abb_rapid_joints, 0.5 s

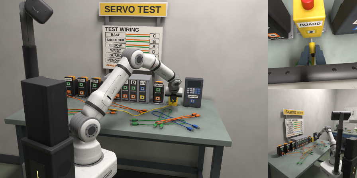R joints 21 38 82 41 36 -69, 766 -172 63, 58 19 -79, 32 -95 0, 14. Torso joints 386. Base. Camera -670 -654 557, 84 47 -27, 49 -87 2
MoveAbsJ [20.5,38.3,82.4,41.3,35.6,-68.6], vmax, fine, tool0;
g_MoveTo 14.1;
Set_torso [385.8];
Set_base [0.0,0.0,0.0];

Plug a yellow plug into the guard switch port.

MoveAbsJ [19.8,40.0,79.5,40.8,36.2,-67.0], vmax, fine, tool0;
g_MoveTo 0.1;
